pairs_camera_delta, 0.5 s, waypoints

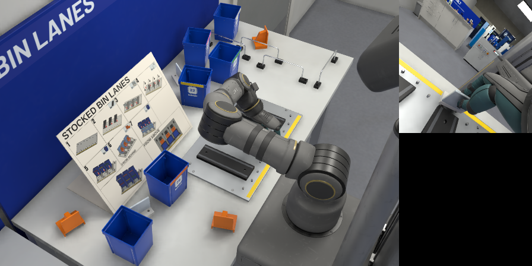R 229 14 1461, 13 66 74, 80 37 -48, 0, tips 11 31 104, 18 41 105, 5 45 105. Base. Camera 1159, -1 -68 -74

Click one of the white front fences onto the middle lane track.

position x=+0 y=+1 z=+1 rotation rx=+0.0 ry=-0.1 rz=+0.0 thumb thumb_x=+10 thumb_y=+31 thumb_z=-16 index index_x=-3 index_y=-23 index_z=-14 middle middle_x=-1 middle_y=-12 middle_z=-7 | base forward=+0 left=+0 turn_left=+0.0
